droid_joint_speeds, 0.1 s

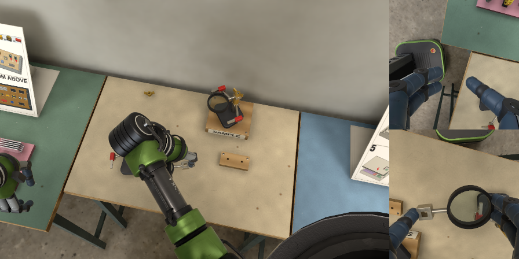R joints -26 1 98 -39 -111 -75, 438 -118 138, 3 1 -100, -2 100 1, 97, tips 0 -57 146, 12 57 147, -12 57 147. L joints 3 -22 131 9 -71 167, 377 220 215, -2 0 -100, 98 -17 -2, 32, tips 0 25 146, 12 -24 147, -12 -24 147. Torso joints 783. Base. Camera 126 -136 995, 43 -6 -90, -10 -99 2

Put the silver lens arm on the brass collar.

[-0.22, 0.00, 0.17, 0.05, 0.80, -1.28, 0.35, 0.000, 0.000, 0.000, 0.000, 0.000, 0.000, 0.000, 0.000, 0.000, 0.00, 0.00, 0.00, 0.00, 0.00, 0.00, 0.75, 0.000, 0.000, 0.000, 0.000, 0.000, 0.000, 0.000, 0.000, 0.000, 0.000, 0.000, 0.000, 0.00]
